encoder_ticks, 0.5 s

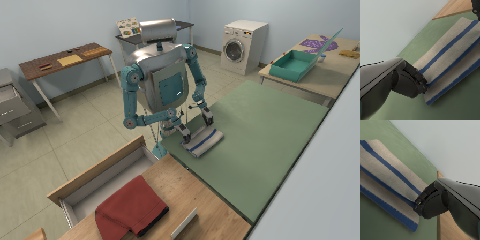R joints 6 22 -46 120 -17 -79 54, 374 -114 843, 9 -1 -100, 100 -5 9, 1, tips 15 41 122, 19 58 125, 3 55 124. L joints 8 25 -47 120 -13 -76 53, 374 112 844, 9 0 -100, -100 3 -9, 0, tips 16 -40 123, 24 -52 126, 5 -51 125. Torso joints 376. Base. Camera 963 -638 1745, -58 47 -67, 68 73 -7
2118,2302,1524,3409,1854,1151,2662,1,15,41,122,19,58,125,3,55,124,2135,2336,1508,3416,1897,1183,2648,0,16,-40,123,24,-52,126,5,-51,125,376,0,0,2048

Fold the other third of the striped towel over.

2131,2298,1531,3393,1866,1158,2656,0,18,63,112,20,41,117,4,47,120,2146,2330,1513,3401,1906,1188,2642,0,18,-65,111,19,-33,116,5,-42,120,376,0,0,2048
